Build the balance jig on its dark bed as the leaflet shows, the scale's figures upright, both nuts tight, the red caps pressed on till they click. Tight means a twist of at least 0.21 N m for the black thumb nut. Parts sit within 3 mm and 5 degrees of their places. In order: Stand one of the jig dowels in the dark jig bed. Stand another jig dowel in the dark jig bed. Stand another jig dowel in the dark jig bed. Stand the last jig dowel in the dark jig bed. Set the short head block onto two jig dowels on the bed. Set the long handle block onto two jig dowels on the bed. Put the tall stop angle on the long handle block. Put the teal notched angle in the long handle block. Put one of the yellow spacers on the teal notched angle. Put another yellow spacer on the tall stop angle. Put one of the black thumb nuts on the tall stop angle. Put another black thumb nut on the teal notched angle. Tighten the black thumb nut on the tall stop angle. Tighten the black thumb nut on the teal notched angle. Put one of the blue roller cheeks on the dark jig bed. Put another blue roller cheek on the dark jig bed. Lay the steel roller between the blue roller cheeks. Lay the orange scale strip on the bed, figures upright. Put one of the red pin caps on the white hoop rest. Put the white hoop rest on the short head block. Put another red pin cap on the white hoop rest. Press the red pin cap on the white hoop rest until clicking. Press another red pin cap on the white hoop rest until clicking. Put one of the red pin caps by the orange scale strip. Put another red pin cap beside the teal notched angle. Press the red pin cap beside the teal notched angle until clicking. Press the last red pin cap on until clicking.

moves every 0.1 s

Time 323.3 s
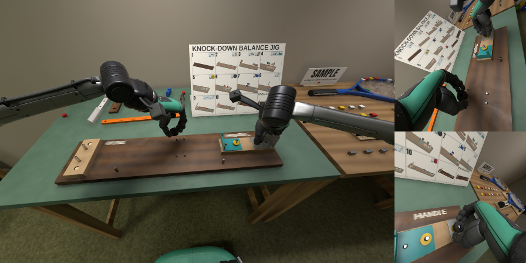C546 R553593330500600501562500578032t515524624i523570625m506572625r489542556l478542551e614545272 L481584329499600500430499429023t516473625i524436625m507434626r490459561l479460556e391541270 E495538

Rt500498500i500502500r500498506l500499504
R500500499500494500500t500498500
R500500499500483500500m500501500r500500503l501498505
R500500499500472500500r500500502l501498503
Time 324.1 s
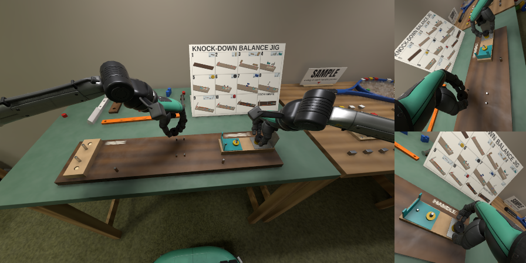C545 R553593330501600500495500600036t515521624i523572625m506573625r490540565l479539559e623541256 L481584329500600500430499429023t516473625i524436625m507434626r490459561l479460556e391541270 E495538

R500500500501460501500
R500499500500462501500
R500499500500467501500
R500499500500477501500
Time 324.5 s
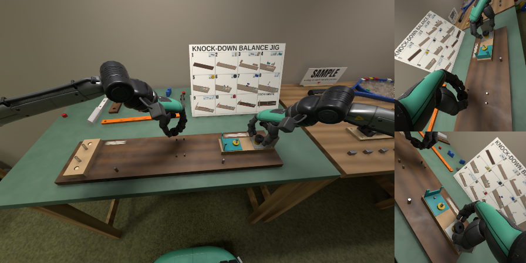C546 R553593330500600500447500585036t515521624i523572625m506573625r490540566l479539560e625539250 L481584329500600500430499429023t516473625i524436625m507434626r490459561l479460556e391541270 E495538

R500499500501489501500
hold
R500500500500500500500
Rt501501500i500501500m500499500
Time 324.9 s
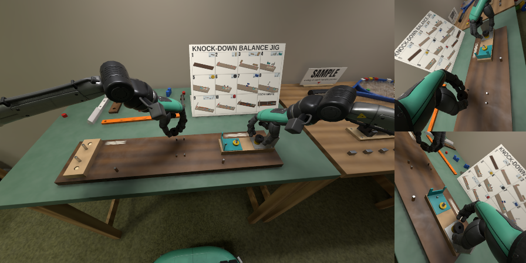C545 R553593330500600501442499581036t515521624i523572625m506573625r490540566l479539560e625539249 L481584329500600500430499429023t516473625i524436625m507434626r490459561l479460556e391541270 E495538

Rt501506499i500498500m500497499r500501499l500500499
Rt500503500i500497500m500496500r500500501l501500500
Rt500503500m501496500r500500501
Rt500497501i500497501m501497501r500500501l500500501
